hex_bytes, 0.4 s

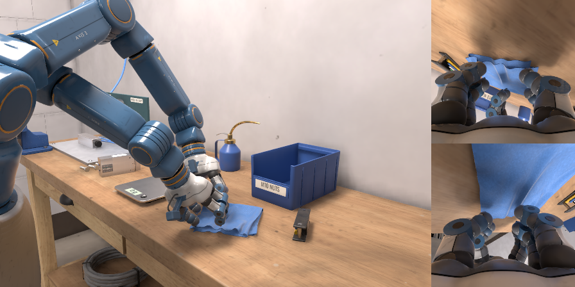R -25 334 811, 24 85 -47, 94 -32 -10, 30, tips 0 -27 116, 15 25 118, -15 26 118. L -23 339 743, 47 83 28, -86 36 37, 46, tips 0 35 115, 15 -33 117, -15 -34 117. Camera 385, 0 23 97, 100 0 0

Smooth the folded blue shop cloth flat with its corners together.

81F7D68657F87EB7F5BD280080080080080080080080080080980781D80080080097E800800800800800800800800800
